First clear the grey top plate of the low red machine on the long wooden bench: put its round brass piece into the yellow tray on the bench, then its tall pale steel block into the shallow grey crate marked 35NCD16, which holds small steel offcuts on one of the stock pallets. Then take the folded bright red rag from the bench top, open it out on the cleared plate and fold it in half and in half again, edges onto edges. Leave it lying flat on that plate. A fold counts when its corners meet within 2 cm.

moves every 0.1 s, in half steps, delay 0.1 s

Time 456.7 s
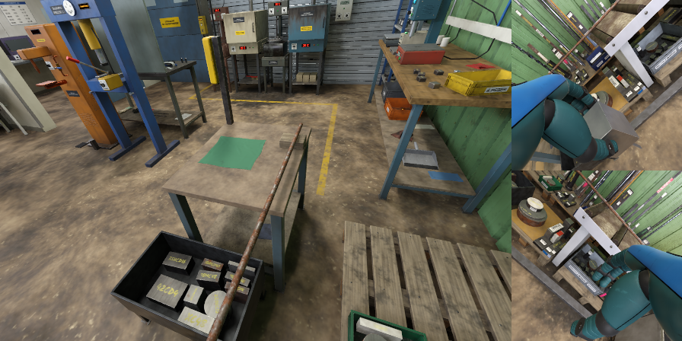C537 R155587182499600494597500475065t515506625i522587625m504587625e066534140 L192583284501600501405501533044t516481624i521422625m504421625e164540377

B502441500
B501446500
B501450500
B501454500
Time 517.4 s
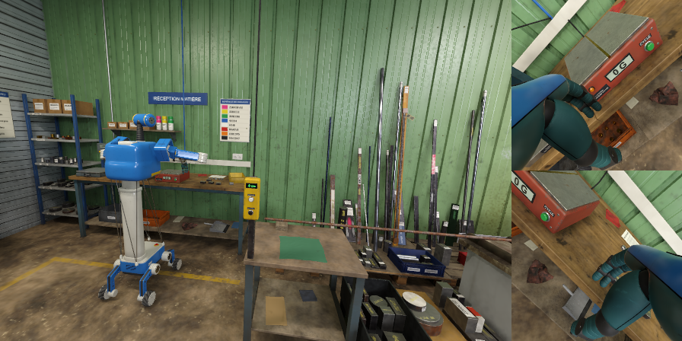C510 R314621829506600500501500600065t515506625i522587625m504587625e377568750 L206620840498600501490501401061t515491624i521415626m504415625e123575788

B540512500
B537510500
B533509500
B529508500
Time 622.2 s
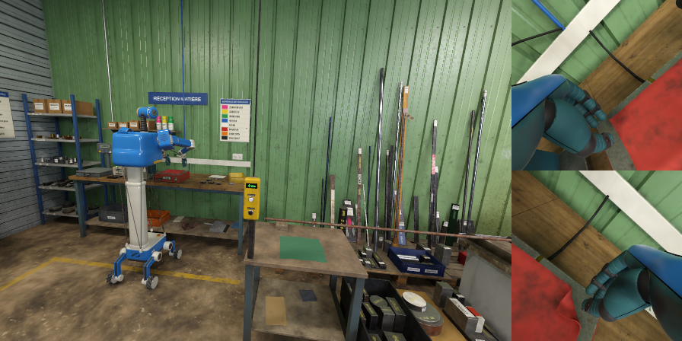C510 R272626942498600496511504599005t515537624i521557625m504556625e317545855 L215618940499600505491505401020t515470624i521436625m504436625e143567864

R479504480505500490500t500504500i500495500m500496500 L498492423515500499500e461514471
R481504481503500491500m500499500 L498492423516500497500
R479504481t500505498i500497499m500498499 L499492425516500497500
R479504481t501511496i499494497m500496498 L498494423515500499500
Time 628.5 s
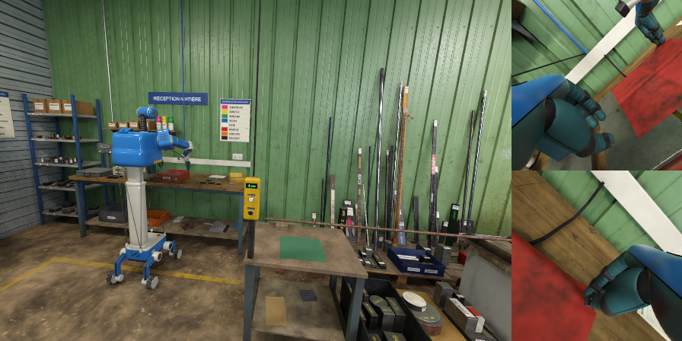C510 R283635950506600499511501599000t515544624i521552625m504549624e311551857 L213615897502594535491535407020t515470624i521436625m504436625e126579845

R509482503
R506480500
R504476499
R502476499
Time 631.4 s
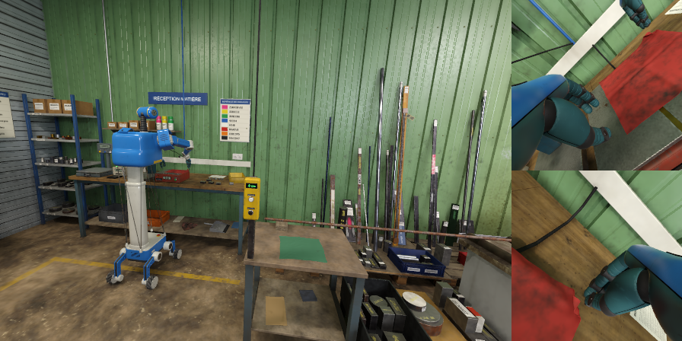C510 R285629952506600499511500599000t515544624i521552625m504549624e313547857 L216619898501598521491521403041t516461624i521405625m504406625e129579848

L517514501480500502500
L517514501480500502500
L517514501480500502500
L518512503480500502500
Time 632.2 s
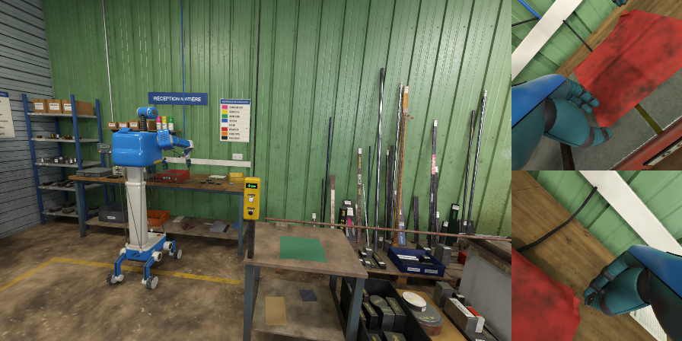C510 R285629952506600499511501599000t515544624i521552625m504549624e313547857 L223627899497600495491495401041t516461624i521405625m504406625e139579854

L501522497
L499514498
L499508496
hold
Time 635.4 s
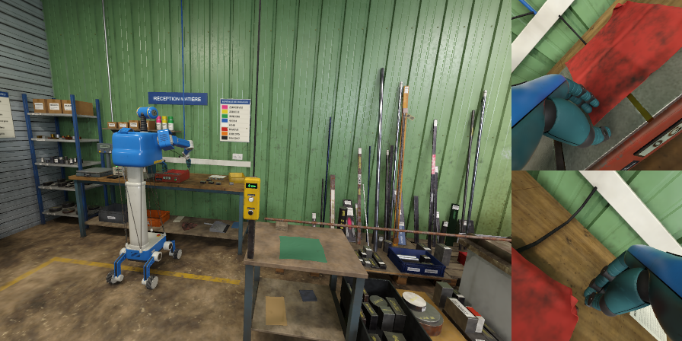C510 R285629952506600499511500599000t515544624i521552625m504549624e313547857 L221632896498600495491495401041t516461624i521405625m504405625e137581852

L487502485
L487502485
L487502485
L485502486
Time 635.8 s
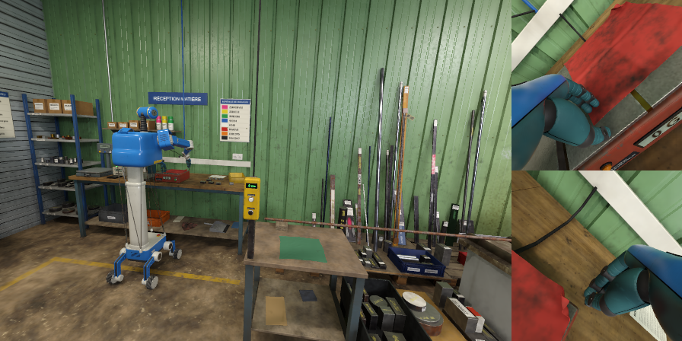C510 R285629952506600499511500599000t515544624i521552625m504549624e313547857 L219632893498600495491495401041t516461624i521405625m504405625e135581850

L487502485
L487502485
L487502485
L487502485
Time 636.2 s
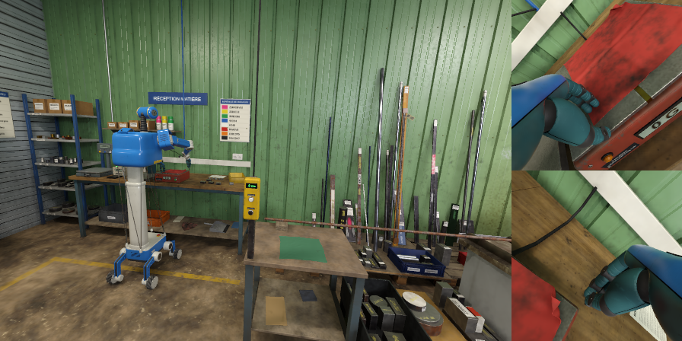C510 R285629952506600499511500599000t515544624i521552625m504549624e313547857 L217632891498600495491495401041t516461624i521405625m504405625e132581849

L487502487
L487502487
L491502490
L493502492
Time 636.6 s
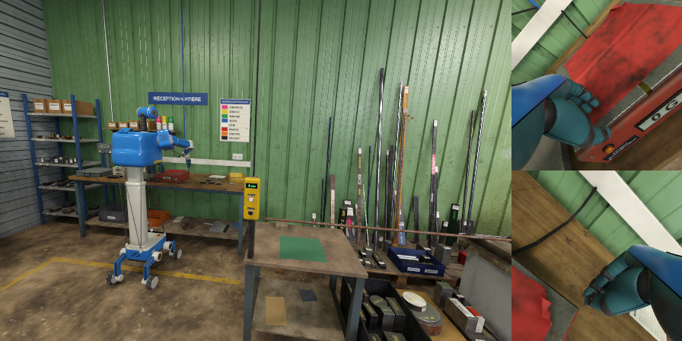C510 R285629952506600499511500599000t515544624i521552625m504549624e313547857 L214632889498600495491495401041t516461624i521405625m504405625e130581847

hold
hold
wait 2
Rt499494501i499504501m500504500
hold
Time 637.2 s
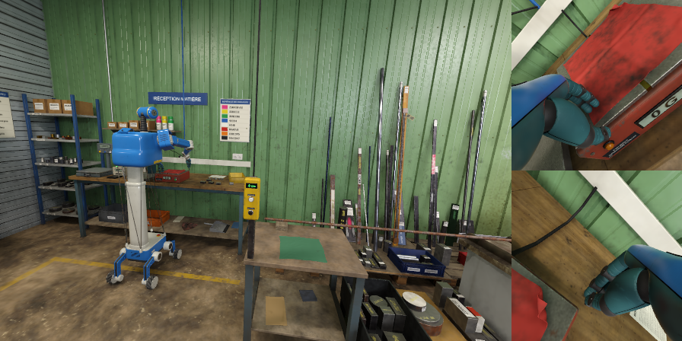C510 R285629952506600499511500599000t515544624i521552625m504549624e313547857 L214632888498600495491495401041t516461624i521405625m504405625e129580847

Rm501504500
Ri500504500m501504500
Ri500504500m500504500
Ri500504500m500504500
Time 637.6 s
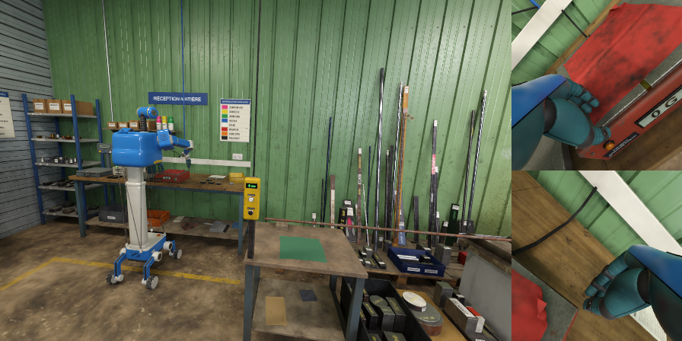C510 R285629952506600499511500599002t514538625i520557626m505554624e313547857 L214632888498600495491495401041t516461624i521405625m504405625e129580847

Ri500505501m500505500 L499502496498500501500
Ri500505501m500505501
Ri500506501m500506501
Ri500505500m500506501 L499502498
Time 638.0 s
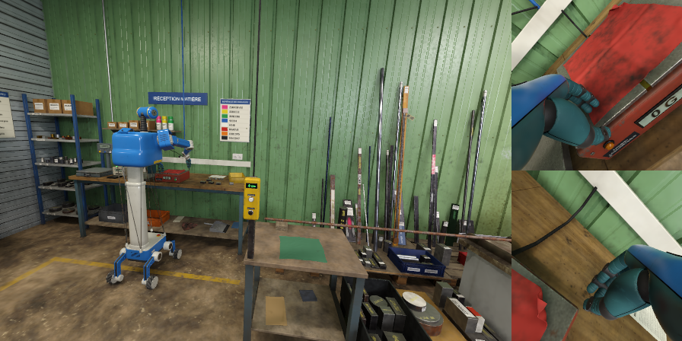C510 R285629952506600499511500599008t514538625i520563627m505560625e313547857 L214632888497600495490495401041t516461624i521405625m504405625e129580847

Ri500505500m500506501
Ri500506500m500506501
Ri500507501m500506501
R499496496i500507501m500506501
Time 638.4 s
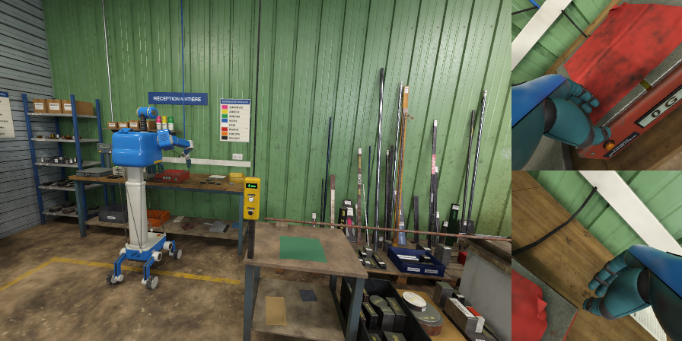C510 R285629952506600499511500599016t514538625i520570627m505568626e313547857 L214632888497600495490495401041t516461624i521405625m504405625e129580847

R496496493501498496500i500507500m500506500
R491494486499498490500m500506500
R484492478498500486500i500505500m500506500
R480490471494500483500i500507500m500507501
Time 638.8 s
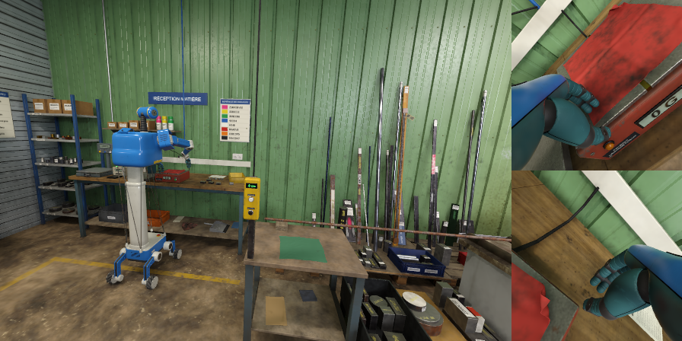C510 R284628950510599499510500599024t514538625i520578627m505576626e313547857 L214632888497600495491495401041t516461624i521405625m504405625e129580847

R477490469494500481500m500507500
R477490469494500481500i501505500m500506500
R477490469494500481500i501505499m500506499
R480490471494500481500m500506499
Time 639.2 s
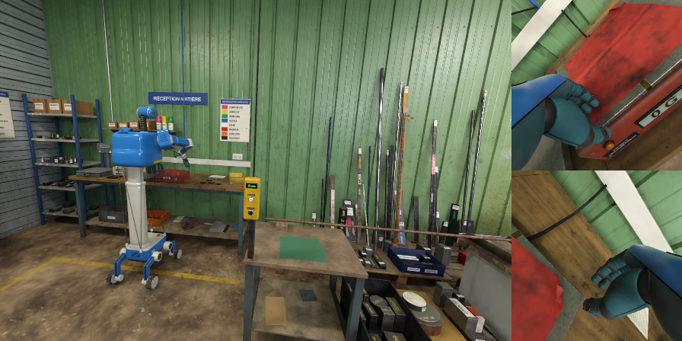C510 R280626944523597495510503599031t514538625i521585627m505584627e311544858 L214632888497600495490495401041t516461624i521405625m504405625e129580847

R480492471496498480500i500504499m500506499
R480492471496498480500i500506499m499507500
R480492471494500481500i500506499m499506500
R481494473495500485500
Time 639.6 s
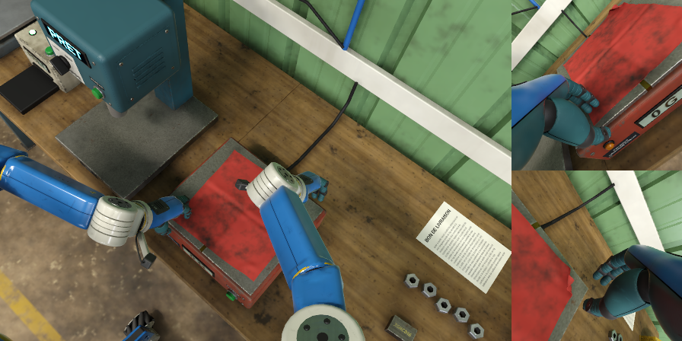C563 R545722340525593474563505577039t514538625i521591626m504592626e527638258 L464729333495600497437495422041t516461624i521405625m504405625e371678345

R470504489491500493500m500502499
R478514490
R478522493
R483522492t500501499
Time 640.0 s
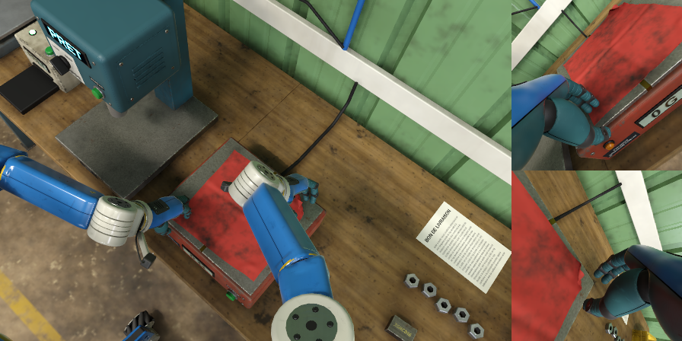C563 R540723338529590469563506577041t514538625i521594626m504595625e524638261 L464729333495600497437495422041t516461624i521405625m504405625e371678345

R488514496
R494506498
R497502498t500501500
hold
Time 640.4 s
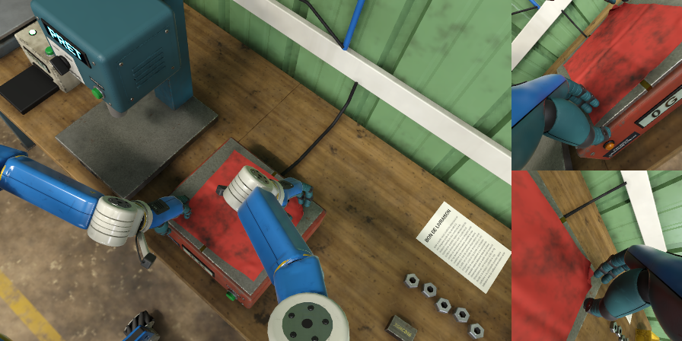C563 R537726338529590469564506577040t514539624i521594626m504595625e524640262 L464729333495600497437495422041t516461624i521405625m504405625e371678345

hold
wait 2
R498500499
R498504499
R498508499
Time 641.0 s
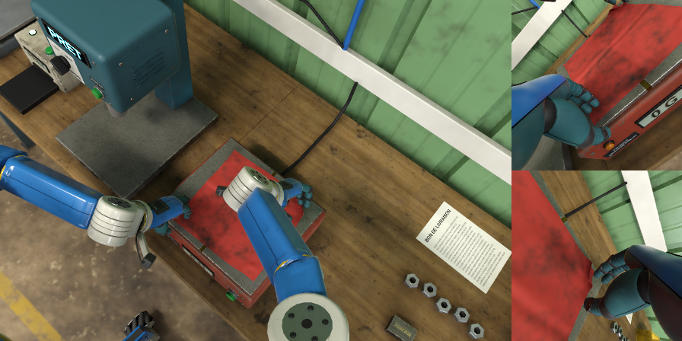C563 R537726337529590469563506577040t514540624i521594626m504595625e524640262 L464729333495600497437495422041t516461624i521405625m504405625e371678345

R498508499
R497508498
R497508498
R500508497
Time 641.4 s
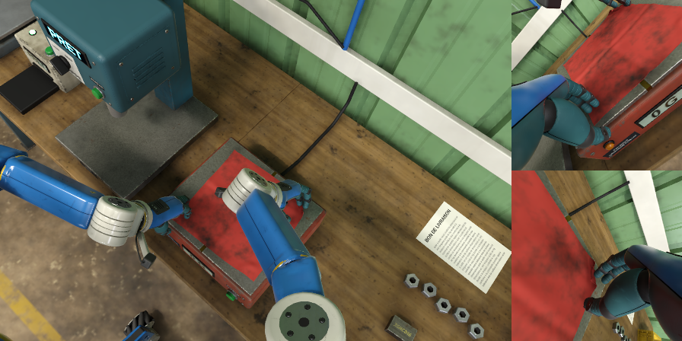C563 R537729338529590469563506577040t514540624i521594626m504595625e523642262 L464729333495600497437495422041t516461624i521405625m504405625e371678345

R500506497
R498504499
hold
hold
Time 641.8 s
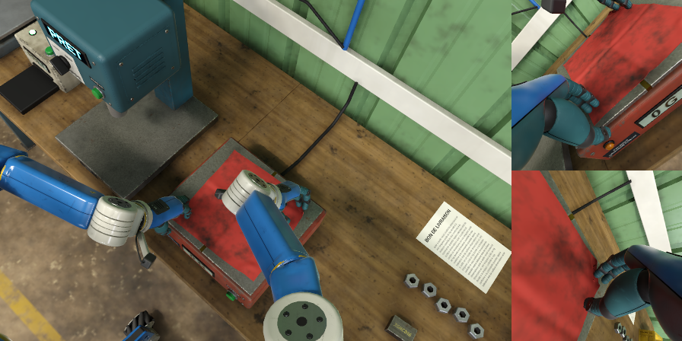C563 R537730338529590469563506577040t514540624i521594626m504595625e522643262 L464729333495600497437495422041t516461624i521405625m504405625e371678345

hold
R501498498
hold
R507498498
R508498499
R511498499
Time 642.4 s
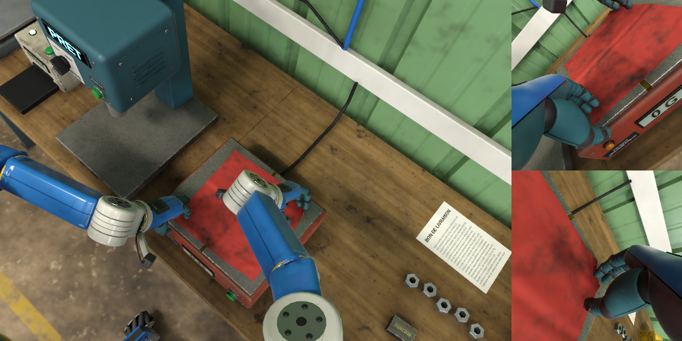C563 R538730338529590469563506577040t514540624i521594626m504595625e522643262 L464729333495600497437495422041t516461624i521405625m504405625e371678345

R511500499
R511500499
R511500499
R510498500
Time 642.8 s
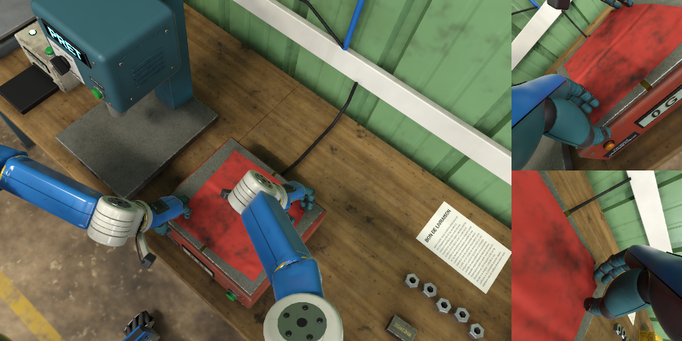C563 R540731338529590469563506577040t514540624i521594626m504595625e523643262 L464729333495600497437495422041t516461624i521405625m504405625e371678345

R510498500
R510498500
R511498499
R513498500
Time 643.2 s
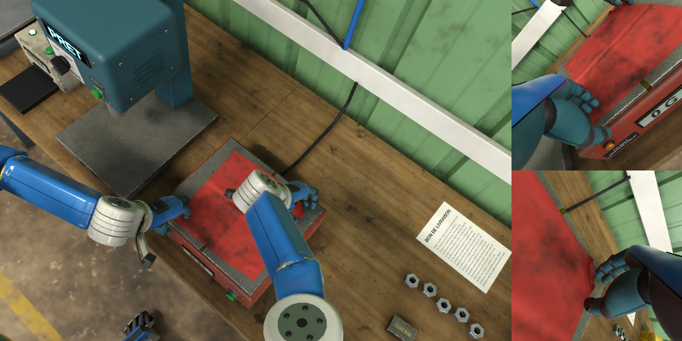C563 R542731338529590469563506577040t514540624i521594626m504595625e523644262 L464729333495600497437495422041t516461624i521405625m504405625e371678345

R511498499
R508500499
Ri500501500
hold
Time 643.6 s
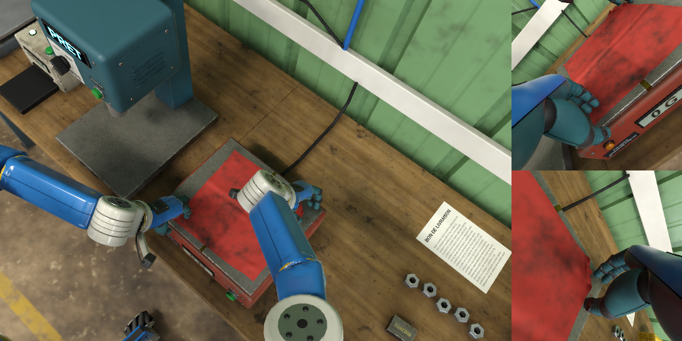C563 R544731338529590469563506577040t514540624i521594626m504595625e523644262 L464729333495600497437495422041t516461624i521405625m504405625e371678345

R501498498i500502499
hold
hold
hold
R497496498i500499501 L497504498
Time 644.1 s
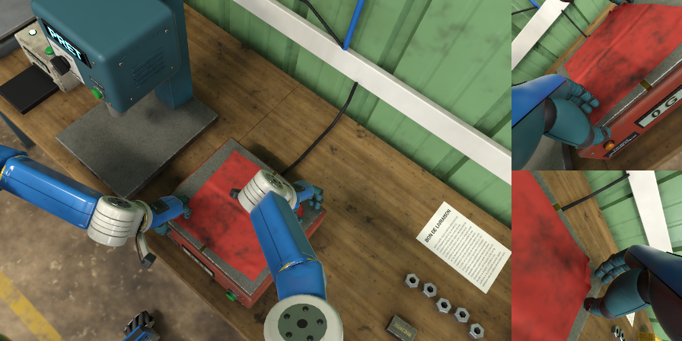C563 R544731338529590469563506577040t514540624i521596625m504595625e523644262 L464729333495600497437495422041t516461624i521405625m504405625e371678345

R496494499i500497501
R494488498i500498501
R494484498
R493482497i500501500
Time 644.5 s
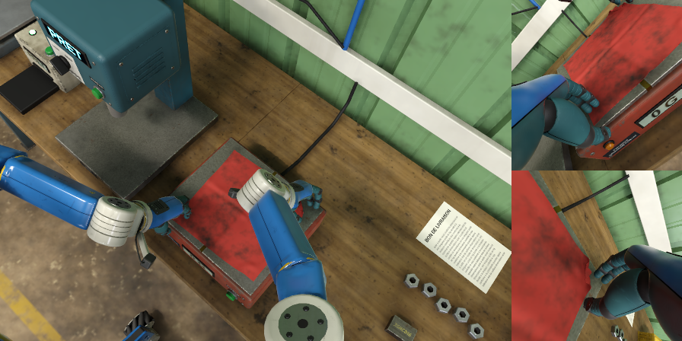C563 R543730338529590469563506577040t514540624i521594626m504595625e523643262 L464729333495600498437495422041t516461624i521405625m504405625e371678345

R493482497
R490484497
R488486496
R485492496
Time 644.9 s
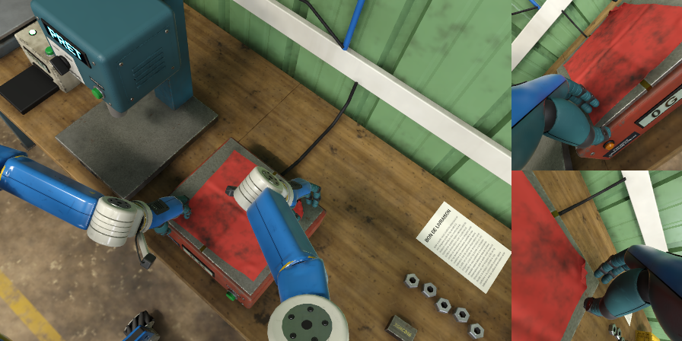C563 R542727338529590469563506577040t514540624i521595626m504595625e524641261 L464729333495600498437495422041t516461624i521405625m504405625e371678345

R485494496
R483498499
R483500499
R483502499
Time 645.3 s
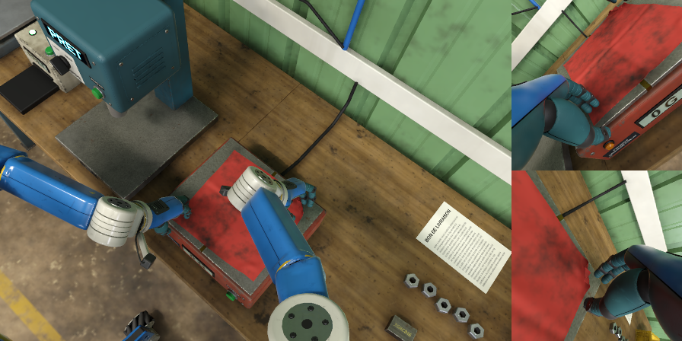C563 R539726338529590469563506577040t514540624i521595626m504595625e524640262 L464729333495600498437495422041t516461624i521405625m504405625e371678345

R485502496
R488506496
R493510497
R497514498
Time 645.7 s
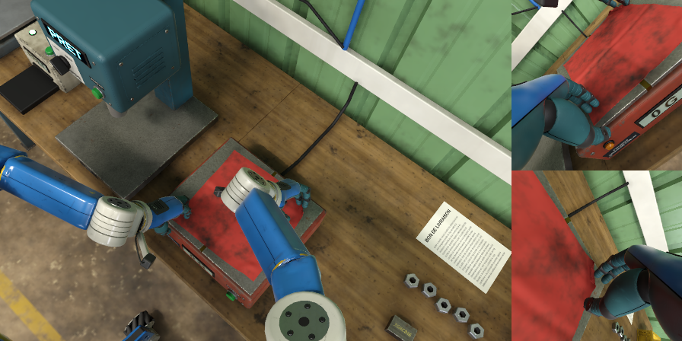C563 R536728338529590469563506577040t514540624i521595626m504595625e523641262 L464729333495600498437495422041t516461624i521405625m504405625e371678345

R500514497
R500510497
R500506500
R500502500
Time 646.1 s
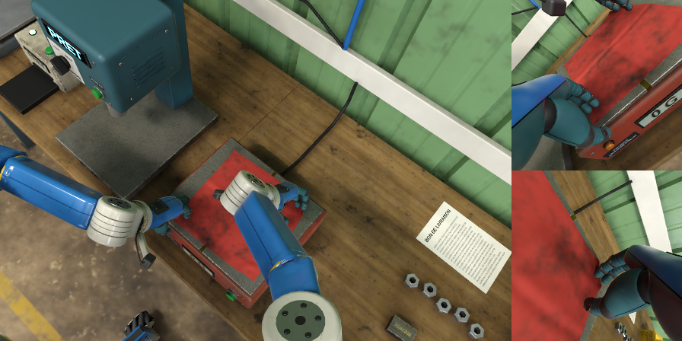C563 R536730337529590469563506577040t514540624i521595626m504595625e522643263 L464729333495600498437495422041t516461624i521405625m504405625e371678345

hold
hold
R500498497
R502498497
R506498499
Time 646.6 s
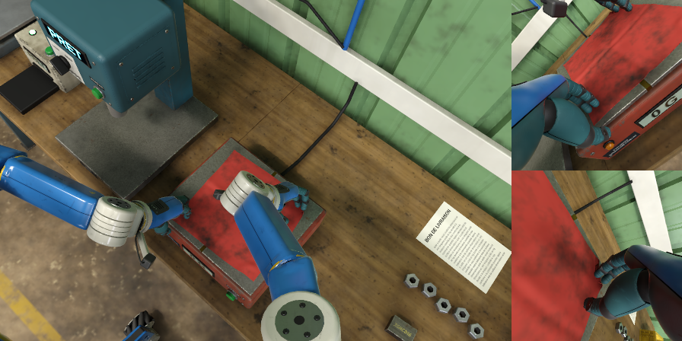C563 R536731338529590469563506577040t514540624i521595626m504595625e522643263 L464729333495600498437495422041t516461624i521405625m504405625e371678345

R508498499
R508500499
R510500497
R510500497
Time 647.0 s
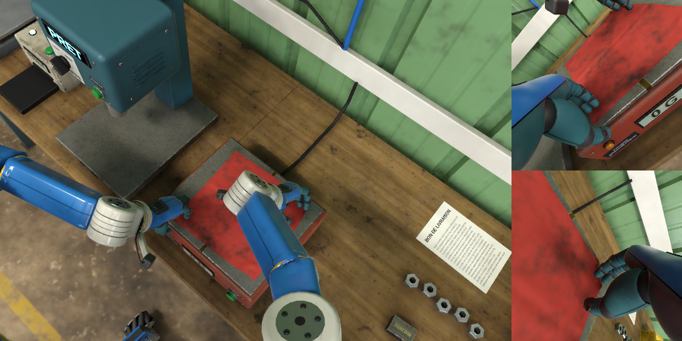C563 R538731338529590469563506577040t514540624i521595626m504595625e522643263 L464729333495600498437495422041t516461624i521405625m504405625e371678345

R510500497
hold
R503498500
hold
hold
